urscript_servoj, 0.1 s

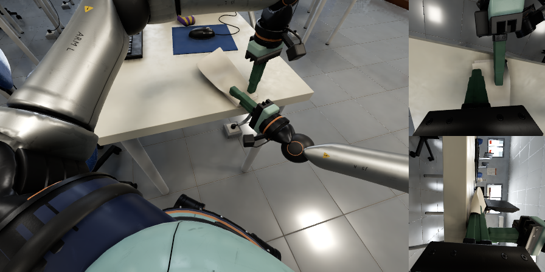R joints 85 21 -113 103 -54 -32 -128, 474 144 756, 46 89 1, 6 -4 100, 0. L joints 107 20 -100 75 -75 91 -65, 509 103 758, 1 2 -100, -88 47 0, 0. Torso joints 75. Camera 102 35 1083, 49 27 -83, 49 -87 0
servoj([1.4774, 0.3584, -1.9661, 1.7955, -0.9423, -0.5572, -2.2418]) # right
rq_move(255) # right
servoj([1.8640, 0.3522, -1.7475, 1.3049, -1.3029, 1.5865, -1.1346]) # left
rq_move(255) # left
set_torso([0.075])

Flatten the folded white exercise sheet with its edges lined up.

servoj([1.4724, 0.3581, -1.9663, 1.7927, -0.9474, -0.5569, -2.2381]) # right
servoj([1.8708, 0.3626, -1.7425, 1.2796, -1.3000, 1.6023, -1.1673]) # left
rq_move(254) # left
